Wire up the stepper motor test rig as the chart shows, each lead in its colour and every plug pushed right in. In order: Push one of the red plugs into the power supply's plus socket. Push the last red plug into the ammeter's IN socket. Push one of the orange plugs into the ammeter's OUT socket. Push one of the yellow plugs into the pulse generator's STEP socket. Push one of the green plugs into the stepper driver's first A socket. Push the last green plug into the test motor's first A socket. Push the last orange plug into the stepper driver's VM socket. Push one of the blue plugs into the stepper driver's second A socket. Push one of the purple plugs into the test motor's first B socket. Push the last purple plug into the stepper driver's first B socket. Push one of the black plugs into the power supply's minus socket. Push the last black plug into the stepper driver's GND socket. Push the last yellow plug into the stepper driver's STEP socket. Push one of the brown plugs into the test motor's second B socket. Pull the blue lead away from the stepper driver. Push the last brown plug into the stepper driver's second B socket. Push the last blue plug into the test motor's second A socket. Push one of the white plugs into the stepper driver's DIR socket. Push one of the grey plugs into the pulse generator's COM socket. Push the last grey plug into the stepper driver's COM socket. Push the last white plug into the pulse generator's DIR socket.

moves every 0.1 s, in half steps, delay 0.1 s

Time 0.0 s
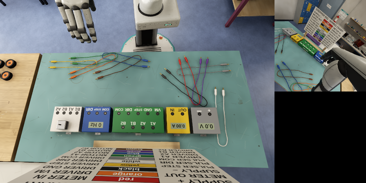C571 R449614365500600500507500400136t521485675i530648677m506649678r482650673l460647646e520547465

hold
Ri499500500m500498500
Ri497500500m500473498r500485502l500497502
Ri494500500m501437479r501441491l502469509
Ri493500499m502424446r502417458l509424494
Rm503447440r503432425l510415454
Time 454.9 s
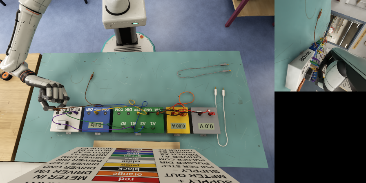C571 R396666282523529407597499524000t525554655i526578657m509564589r486561580l469559572e408598404

R502498500498500500500
R502500500
R504502499
R504504499
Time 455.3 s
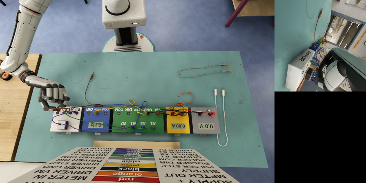C571 R396667282523529407597499524000t525554655i526578657m509564589r486561580l469559572e408598404

R504508499
R504510499498500500500
R504508499
R502508500
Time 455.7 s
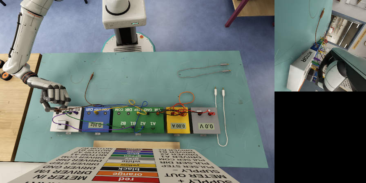C571 R397669281523528407597499524000t525554655i526578657m509564589r486561580l469559572e408600403

R500508500
R502508502
R502506502
R502504502
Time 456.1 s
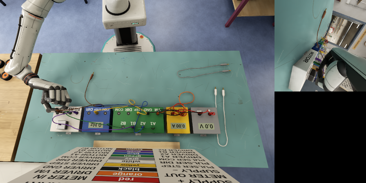C571 R396671281523528407597499524000t525554655i526578657m509564589r486561580l469559572e408601403

R500502502
R502502502
R502502502
R502502500
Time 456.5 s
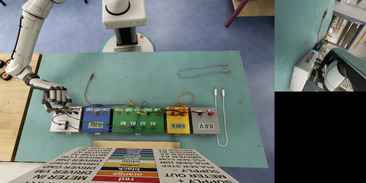C571 R396672281523528407597499524000t525554655i526578657m509564589r486561580l469559572e407602403

R502502500
R502504502
hold
R502502502
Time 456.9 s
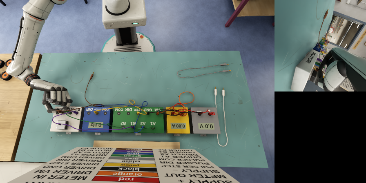C571 R396673281523528407597499524000t525554655i526578657m509564589r486561580l469559572e407603402

R502502502
hold
Rt500507496
hold
hold
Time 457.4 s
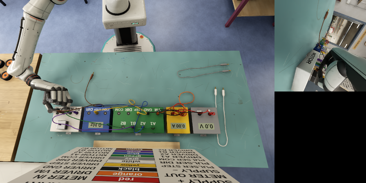C571 R396674281523528407597499524000t524554655i526578657m509564589r486561580l469559572e407603402

R502500502t501511494i502491495m500499501
R502502502t502514492i503487493
R502504502
R502506502t502516491i502485491m500500499
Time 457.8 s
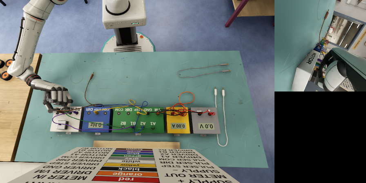C571 R396674280523528407597499524000t524554654i528578657m509563590r486561580l469559572e407603402

R499508504t502518490i502483490
R499508504t504520489i504481489
R500508502t504521488i505480488
R500510502
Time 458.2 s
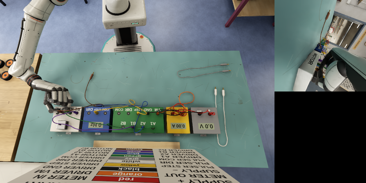C571 R396676281523528407597499524000t524554654i526578657m510564589r486561580l469559572e407604402

R502510502
R502512502
R502512502
hold
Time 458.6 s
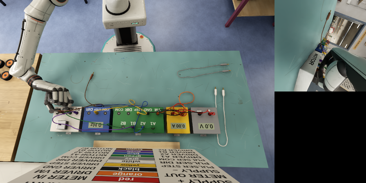C571 R396677281523528407597499524000t523555654i526578657m510564589r486561580l469559572e407605402

R501506504
hold
hold
R502502502t504517490i504483490m500501500
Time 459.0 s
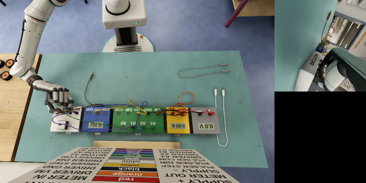C571 R396677281523528407597499524000t523555654i526578657m510564589r486561580l469559572e407605402

R502500502t503513493i502488493r499501499
R502498502t503510495i502490495
R502496502t502508496i501492496
R502492502t502507496i501494497
R502490502t502506497i501495498
R502490502t502505497
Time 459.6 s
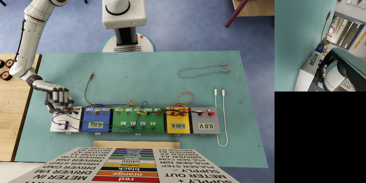C571 R396677281523528407597499524000t525554655i526578657m510564589r485561579l469559572e407604402

R502488502t501505497i501496498
Rr500500501
Rt499504497i500497498m500499501l501500501
Rm500499502r500499501
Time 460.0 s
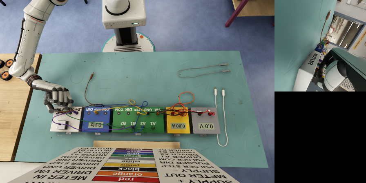C571 R396676281523528407597499524000t526553655i526578657m510564589r485561580l469559573e407604402

Rt499504498i500497499m500499502r500499501l501499502
R502496502t499503498i500498499l501499501
Rt500501500i500499500m500500499r500501500l500501500
Rt500499500i500501500r500501499l500501499
hold
Rt500498500i500502500
